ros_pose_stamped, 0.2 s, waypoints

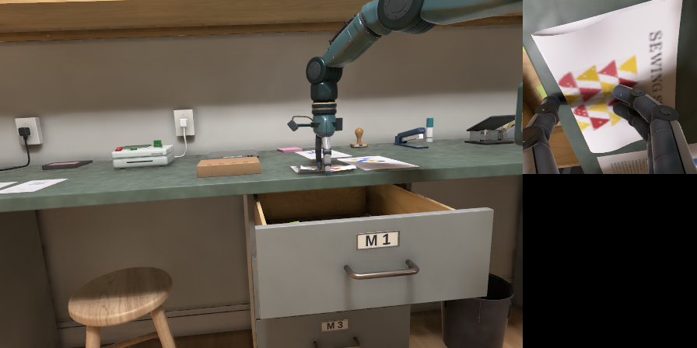R 565 311 200, 1 2 -100, 99 -12 1, 52, tips 0 -57 123, 10 10 123, -10 9 123. Camera -228 532 336, 98 -8 -18, -9 -99 -5
pose: {position: {x: 0.5647, y: 0.3114, z: 0.2004}, orientation: {x: -0.750, y: -0.661, z: -0.010, w: 0.002}}
gripper: {position: 0.0519}
thumb: {thumb_x: 0.0000, thumb_y: -0.0570, thumb_z: 0.1230}
index: {index_x: 0.0097, index_y: 0.0097, index_z: 0.1233}
middle: {middle_x: -0.0097, middle_y: 0.0090, middle_z: 0.1230}

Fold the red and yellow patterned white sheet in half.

pose: {position: {x: 0.5657, y: 0.3114, z: 0.2005}, orientation: {x: -0.750, y: -0.662, z: -0.009, w: -0.006}}
gripper: {position: 0.0634}
thumb: {thumb_x: 0.0000, thumb_y: -0.0690, thumb_z: 0.1190}
index: {index_x: 0.0097, index_y: 0.0099, index_z: 0.1235}
middle: {middle_x: -0.0097, middle_y: 0.0082, middle_z: 0.1230}
